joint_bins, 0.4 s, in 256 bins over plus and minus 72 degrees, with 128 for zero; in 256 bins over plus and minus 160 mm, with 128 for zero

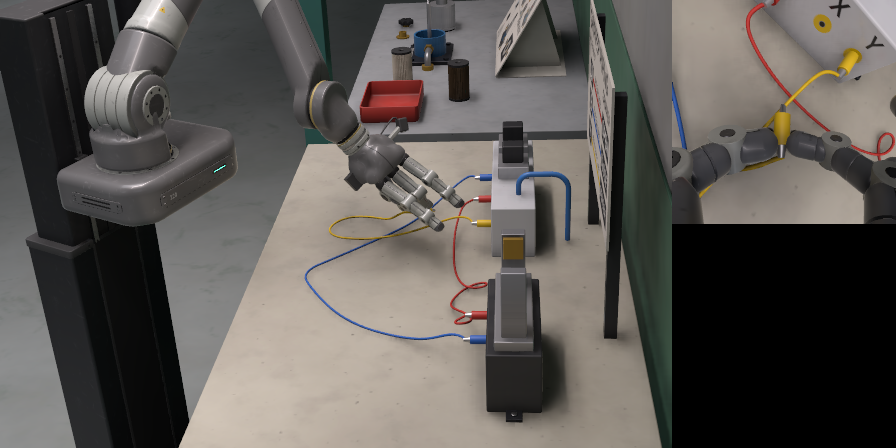R joints -95 45 -55 140 137 37 -68, 453 316 74, 53 31 -79, 80 -48 36, 6, tips 0 -17 159, 30 94 176, 0 12 161, -30 103 173. Torso joints 799. Base. Camera 1384 -1234 962, -53 72 -45, 83 55 -8

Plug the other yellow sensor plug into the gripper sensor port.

142 137 121 131 128 140 118 0 128 129 128 128 128 128 128 128 128 128 123 130 128 128 128 128
